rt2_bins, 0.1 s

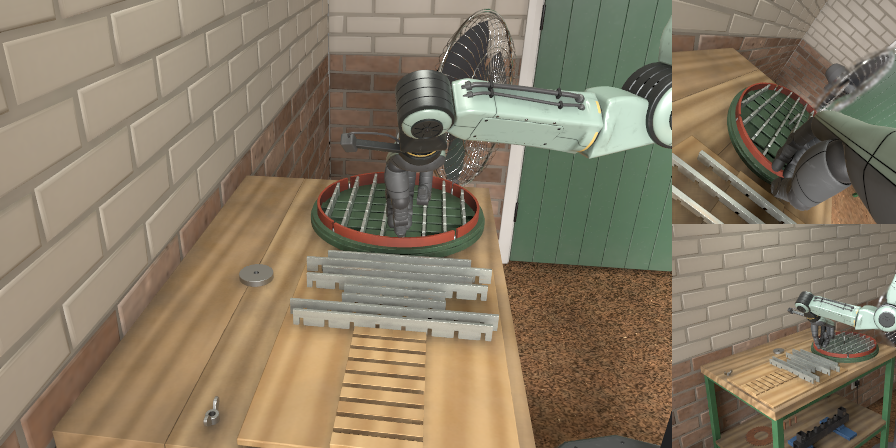R 530 -131 76, 0 -1 -100, -25 -97 1, 7, tips 19 43 148, 31 70 150, 8 69 150, -14 48 80. Base. Camera 776 733 514, -14 -88 -44, -99 16 -1

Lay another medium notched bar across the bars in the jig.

0 129 132 122 128 128 124 239 128 128 128 128 128 128 128 128 128 128 128 128 128 128 128
